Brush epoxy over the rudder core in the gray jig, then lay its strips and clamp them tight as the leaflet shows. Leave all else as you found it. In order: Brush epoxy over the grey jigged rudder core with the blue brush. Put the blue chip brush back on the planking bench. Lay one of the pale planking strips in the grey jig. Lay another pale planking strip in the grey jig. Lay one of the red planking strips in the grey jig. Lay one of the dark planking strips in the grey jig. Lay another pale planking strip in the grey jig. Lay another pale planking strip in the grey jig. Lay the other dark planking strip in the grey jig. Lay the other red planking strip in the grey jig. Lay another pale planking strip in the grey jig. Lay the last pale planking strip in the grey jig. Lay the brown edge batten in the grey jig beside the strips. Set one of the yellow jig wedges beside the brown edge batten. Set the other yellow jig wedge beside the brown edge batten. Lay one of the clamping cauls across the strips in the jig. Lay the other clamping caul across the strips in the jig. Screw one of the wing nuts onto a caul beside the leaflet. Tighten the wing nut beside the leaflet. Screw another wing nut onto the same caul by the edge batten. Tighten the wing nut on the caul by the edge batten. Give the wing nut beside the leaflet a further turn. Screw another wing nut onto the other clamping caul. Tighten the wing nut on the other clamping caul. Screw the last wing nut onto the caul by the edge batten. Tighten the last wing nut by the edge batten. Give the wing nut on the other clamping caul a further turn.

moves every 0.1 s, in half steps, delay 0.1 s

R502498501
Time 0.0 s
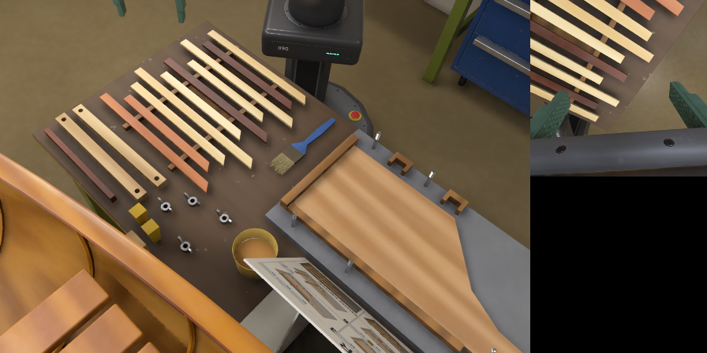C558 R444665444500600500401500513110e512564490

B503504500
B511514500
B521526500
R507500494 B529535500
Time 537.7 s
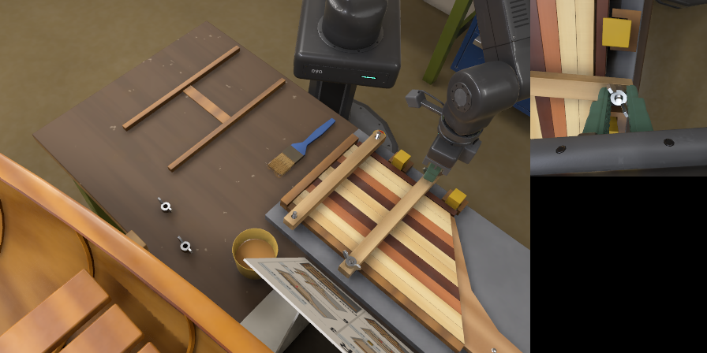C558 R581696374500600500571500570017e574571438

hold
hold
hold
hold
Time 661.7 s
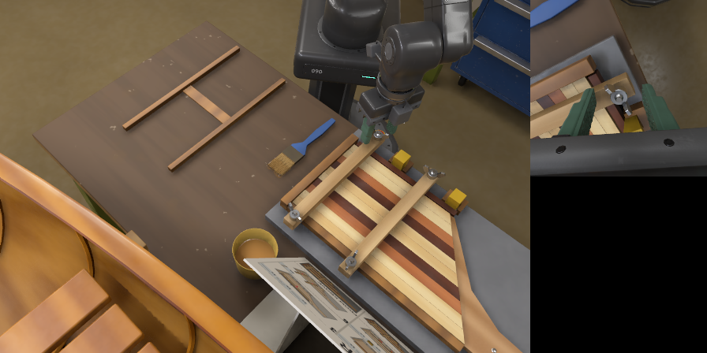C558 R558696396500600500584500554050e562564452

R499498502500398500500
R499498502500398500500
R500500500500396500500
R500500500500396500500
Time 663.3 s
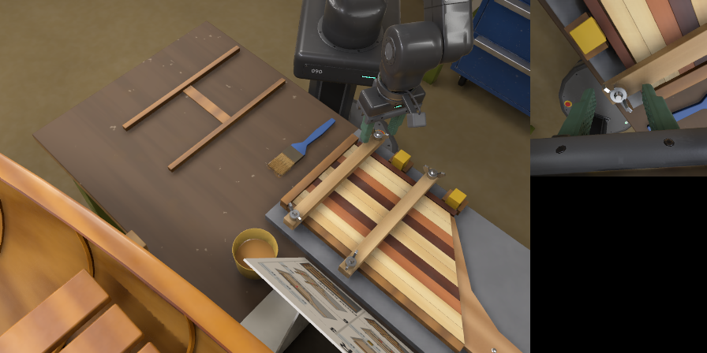C558 R558696396500600500409500459050e562564452

R500500500
R500498500500500500460
R501498502500500500473
hold
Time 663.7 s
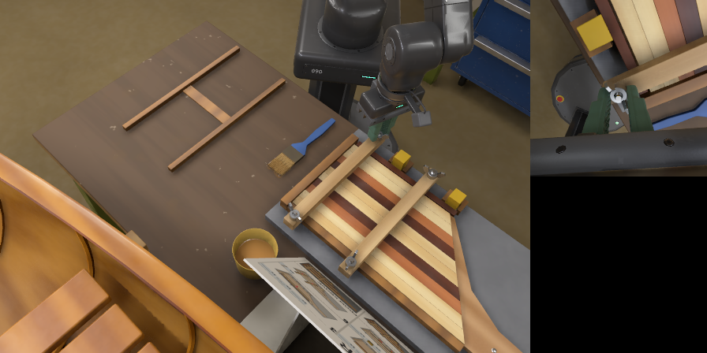C558 R558696396500600500410500456017e562564452

hold
hold
hold
hold
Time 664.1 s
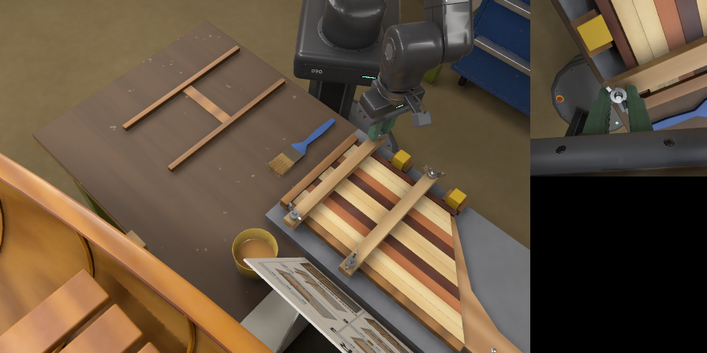C558 R558696396500600500410500456017e562564452

hold
hold
hold
hold
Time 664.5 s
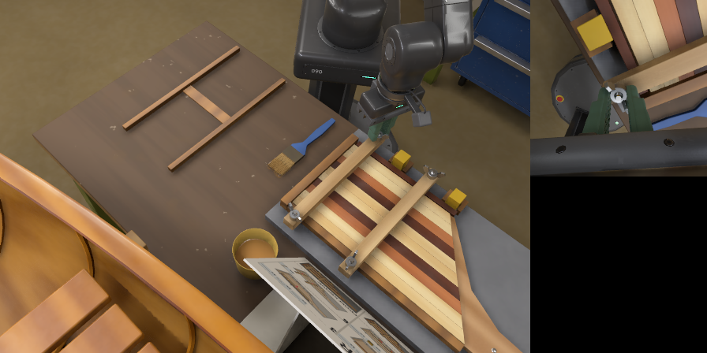C558 R558696396500600500410500456017e562564452

hold
R499498502500546500504
R499498502500592500500
R499498502500608500500
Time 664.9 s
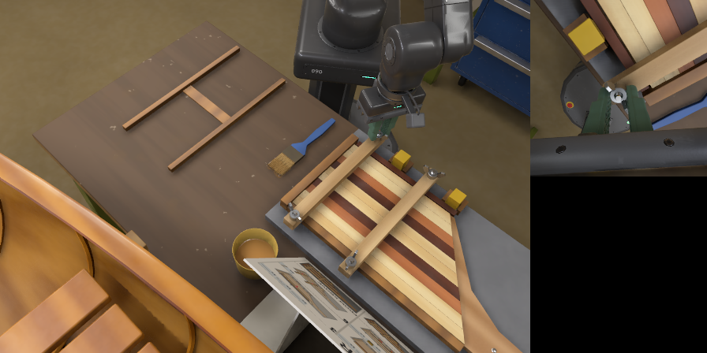C558 R558696396500600500401500488017e562564452

R499498502500608500500
R499498502500610500500
R499498502500610500500
R499498502501610502500
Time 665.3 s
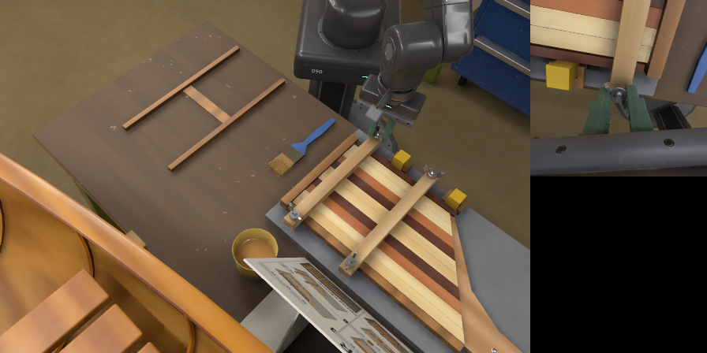C558 R558696396500600500424500564017e562564452

R497498503501610502500
R497498503500610500504
R497498503500604500500
R497498503501568502500
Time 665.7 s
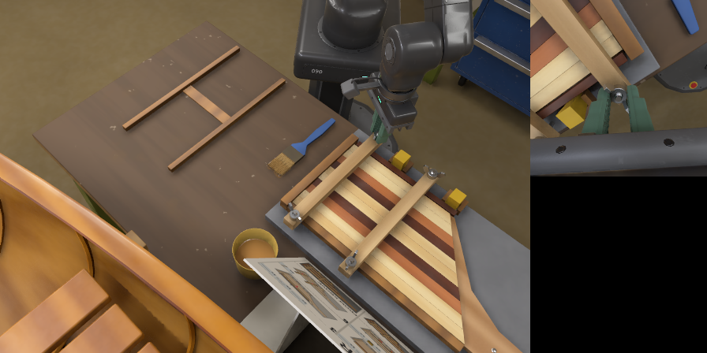C558 R558696396500600500490500600018e562564452

R497498503501530502500
R497498503500512500504
hold
hold
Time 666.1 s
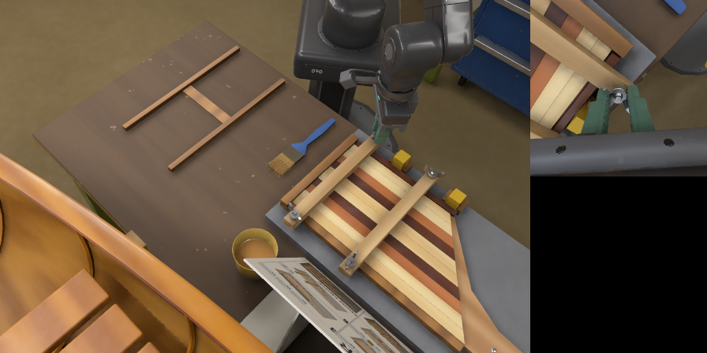C558 R558696396500600500500500600019e562564452

hold
hold
hold
hold
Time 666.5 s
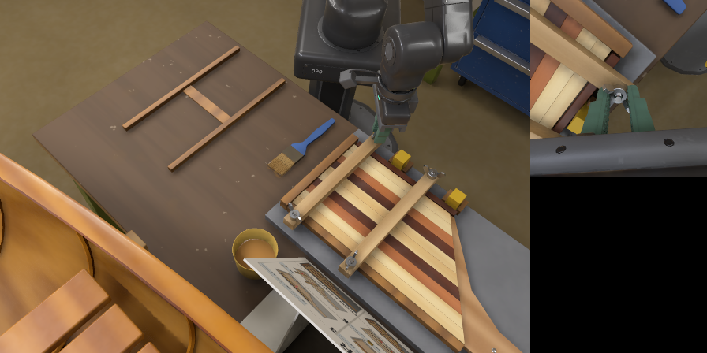C558 R558696396500600500500500600019e562564452

hold
hold
hold
hold
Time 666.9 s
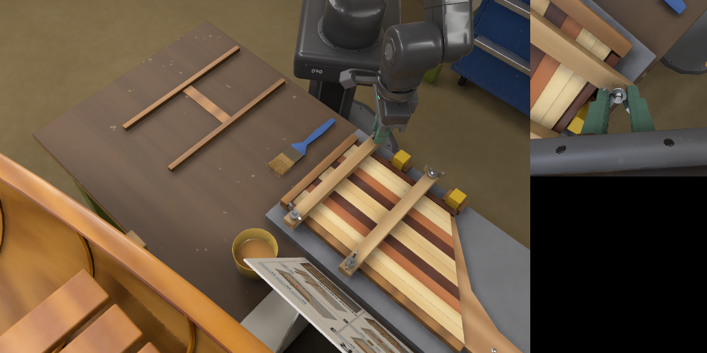C558 R558696396500600500500500600019e562564452

hold
hold
hold
hold
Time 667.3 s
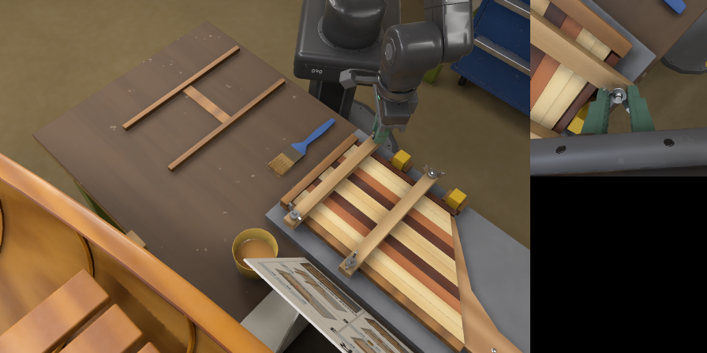C558 R558696396500600500501500600019e562564452

hold
hold
hold
hold
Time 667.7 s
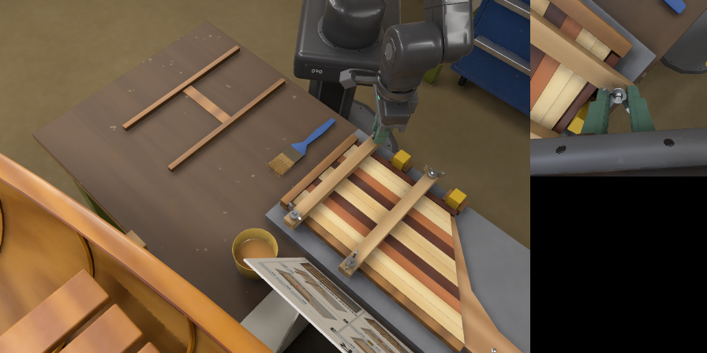C558 R558696396500600500501500600019e562564452

hold
hold
hold
hold
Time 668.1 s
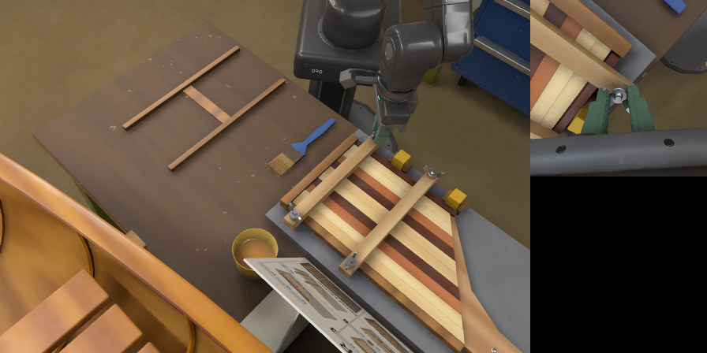C558 R558696396500600500501500600019e562564452

hold
hold
hold
hold
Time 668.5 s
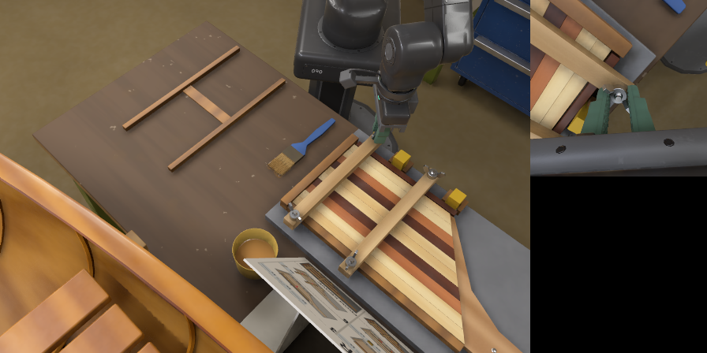C558 R558696396500600500501500600019e562564452

hold
hold
hold
hold
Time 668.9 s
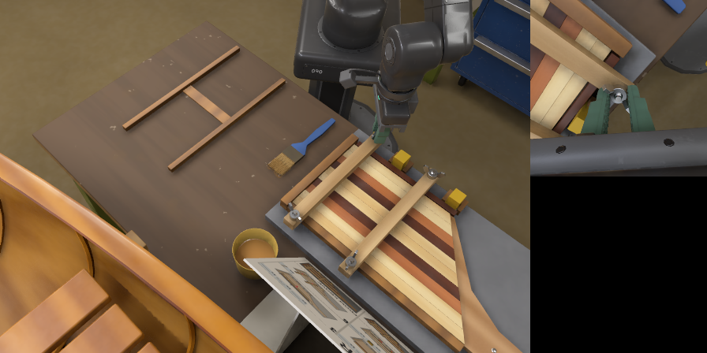C558 R558696396500600500501500600019e562564452

hold
hold
hold
hold
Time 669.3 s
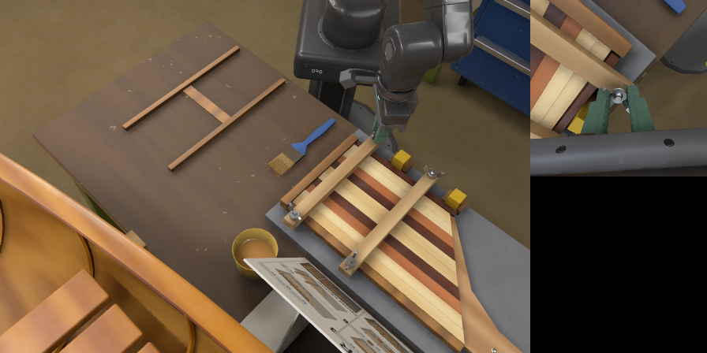C558 R558696396500600500501500600019e562564452

hold
R497498503500506500521
hold
hold
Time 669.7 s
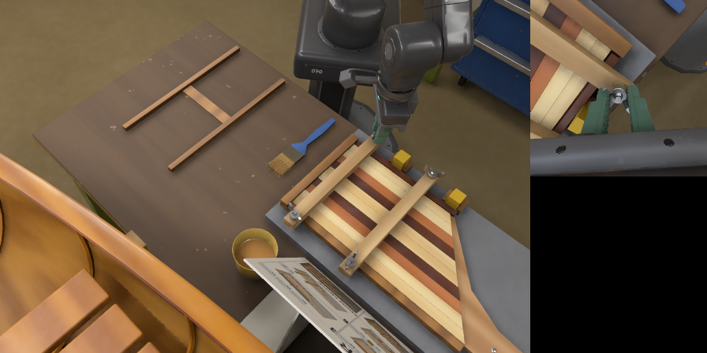C558 R558696396500600500501500600019e562564452

hold
hold
hold
hold
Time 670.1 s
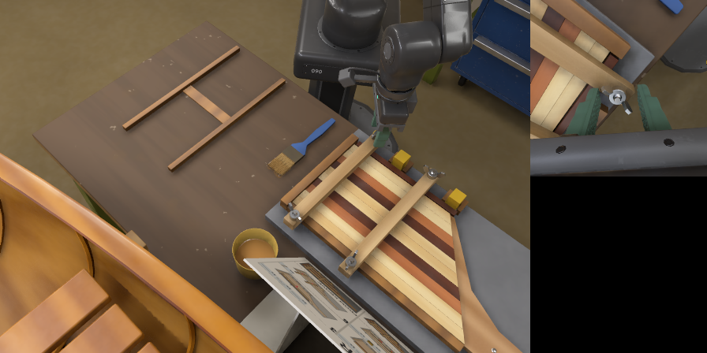C558 R557696396500600500503500600040e562564452

R501482502
R501460502
R492450494500496500500
R480454481500492500510
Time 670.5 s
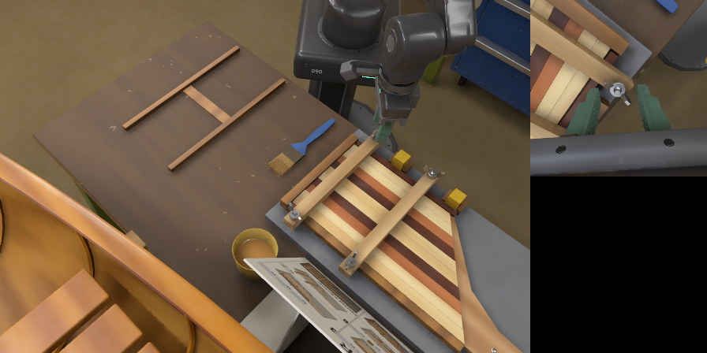C558 R557689396500600500502500600040e561562457

R470464467500474500500
R462474459501448502500
R457484456501432502500
R454490453500428500500
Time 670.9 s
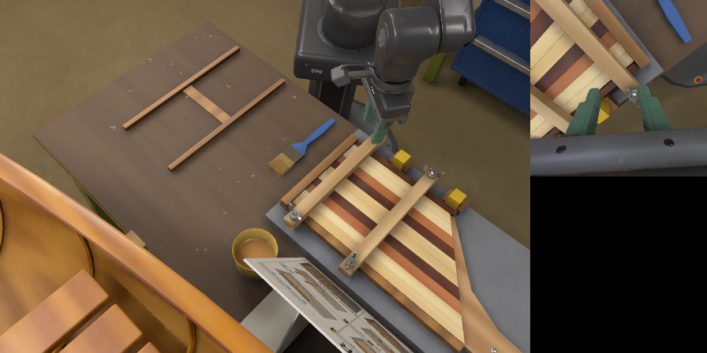C558 R549683387500600500469500595050e558562455

R453496451500428500500
R454498453500428500500
R454500453500428500500
R454500453500428500500
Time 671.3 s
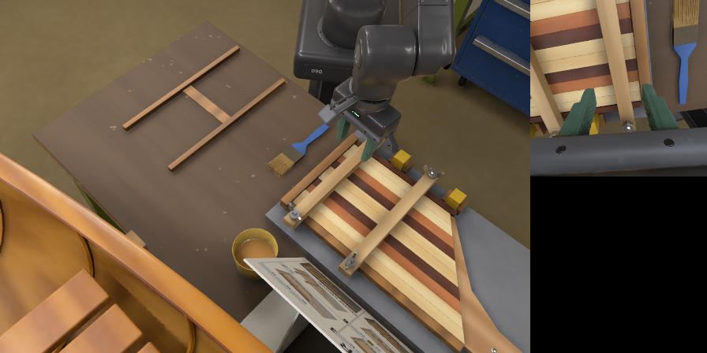C558 R539683376500600501424500565050e555566446

R454500453500428500500
R454498453500428500500
R454498453498428501500
R455500452498428501500
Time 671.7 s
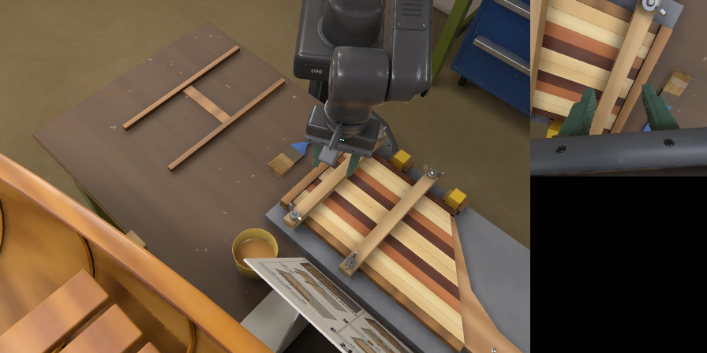C558 R529683365500600501401500516050e550570437

R456504454500428500500
R454506455500430500500
R457514456498438501500
R462522461498448501500
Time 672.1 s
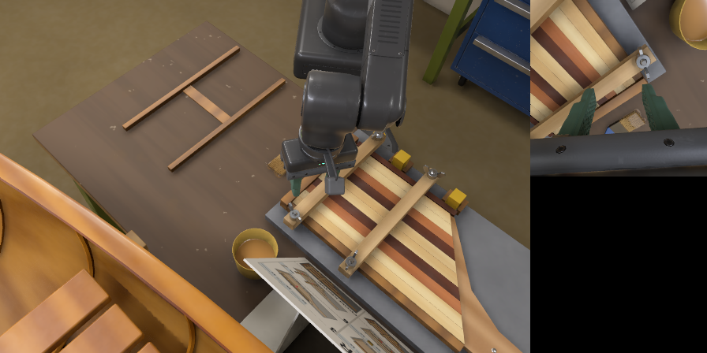C558 R519685355500600501406501465050e546576428

R474524472498468501500
R483524482500488500500
R492524492
R498528499
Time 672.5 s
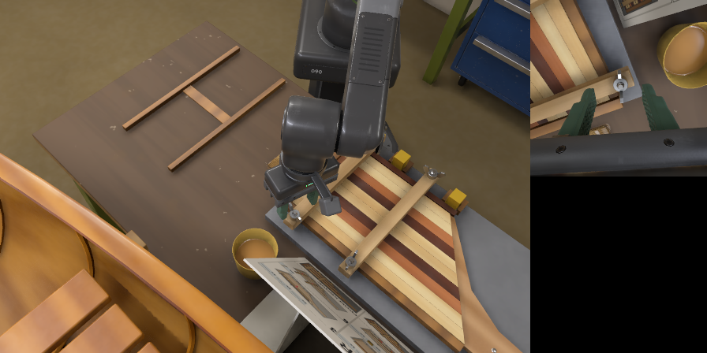C558 R515691350501600501412501452050e543581422

R501528502
R501528502498500501460
R501518502498500501460
R501506502500500500460
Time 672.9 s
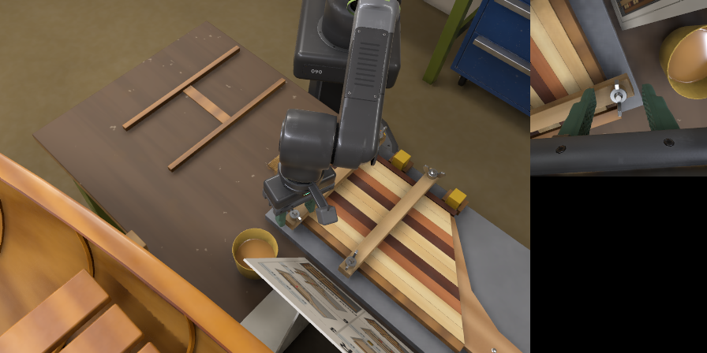C558 R514697350500600500412500452050e543583419

hold
R501498502500500500471
hold
hold
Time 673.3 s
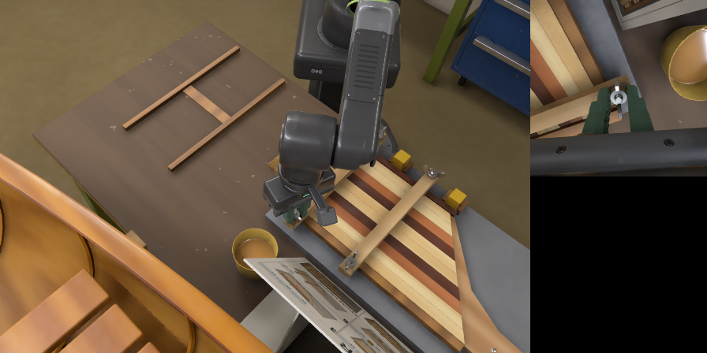C558 R514697350500600501412501452018e543583419

hold
hold
hold
hold
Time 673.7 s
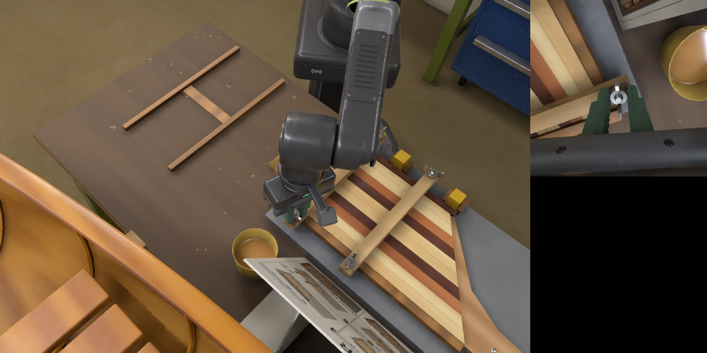C558 R514697350500600501412501452017e543583419

hold
hold
R501498504
hold
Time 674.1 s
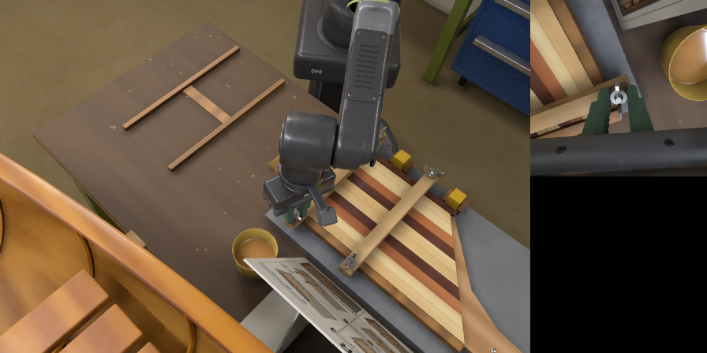C558 R515697350500600501412501452017e543583419

hold
hold
hold
hold
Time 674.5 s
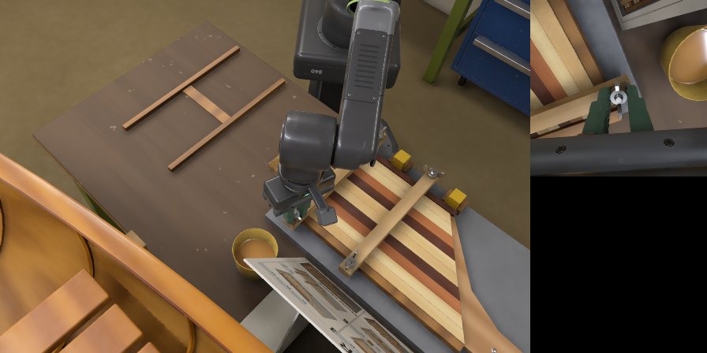C558 R515697350500600500412501452017e543583419

hold
hold
hold
hold
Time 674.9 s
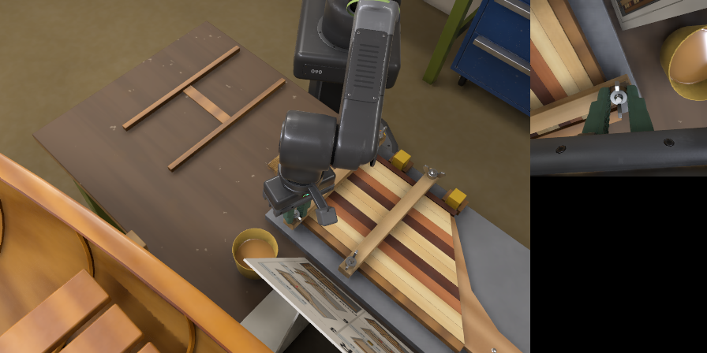C558 R515697350500600500412501452017e543583419

hold
R501498504501544502504
R501498504501586502500
R502498501500602500500
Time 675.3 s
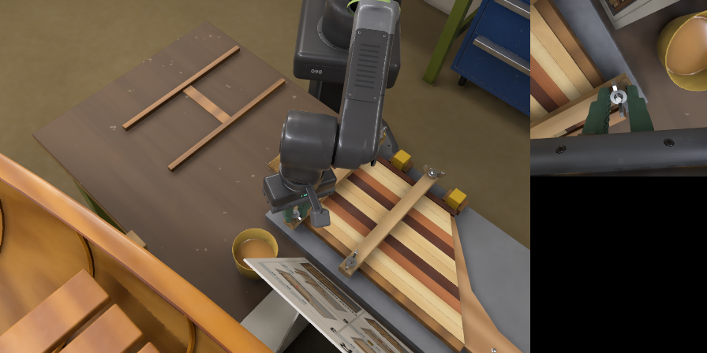C558 R514697350499600500402500482017e543583420

R502498501500602500500
R502498501500604500500
R502498501500606500500
R502498501500606500500
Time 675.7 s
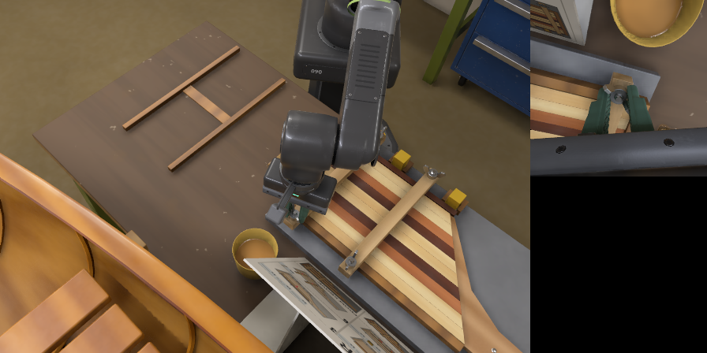C558 R514697350500600501416499555018e543583419

R502498501500606500500
R502498501498606501500
R502498501498606501500
R502498501500606500500
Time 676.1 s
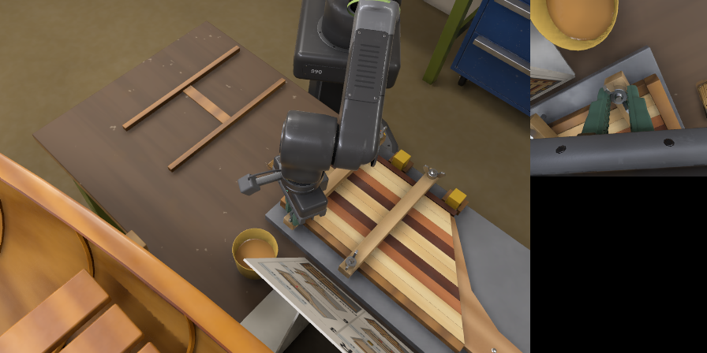C558 R514697350500600501478499598018e543583419

R502498501500608500500
R502498501500608500500
R502498501500600500500
R502498501501564502500
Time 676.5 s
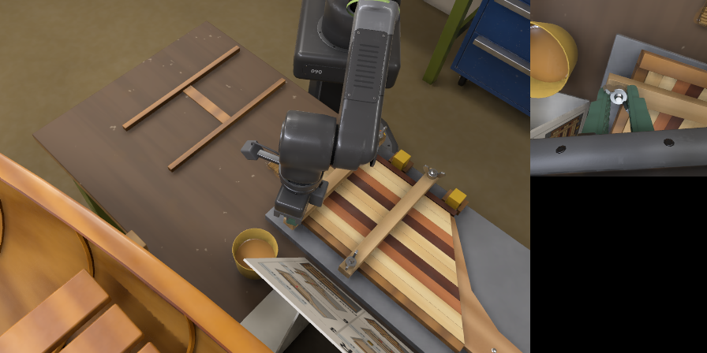C558 R514697350500600501550499586018e543583419

R502498501501528502500
hold
hold
hold
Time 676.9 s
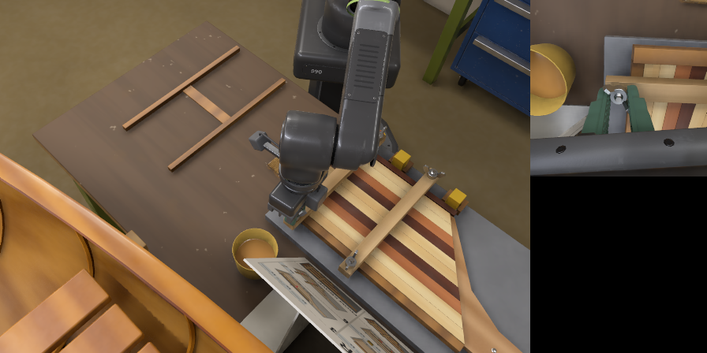C558 R514697350500600501558499581018e543583419

hold
R502498501500506500504
hold
hold
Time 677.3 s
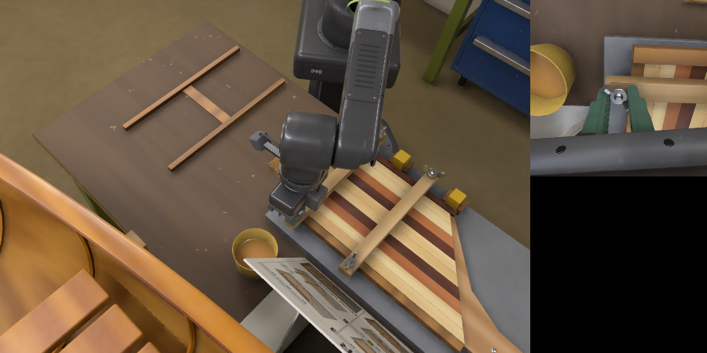C558 R514697350500600501558500581018e543583419

hold
hold
hold
hold
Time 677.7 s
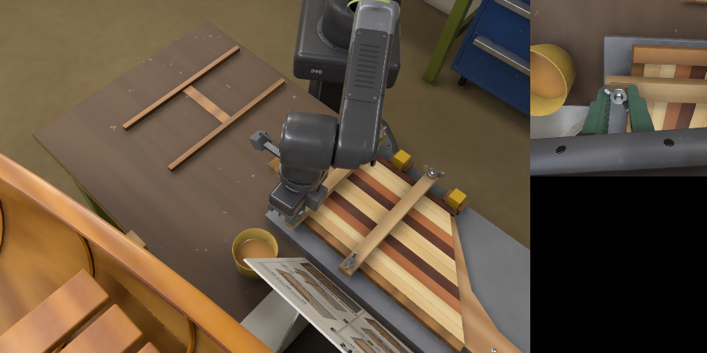C558 R514697350500600501559500581018e543583419

hold
hold
hold
hold
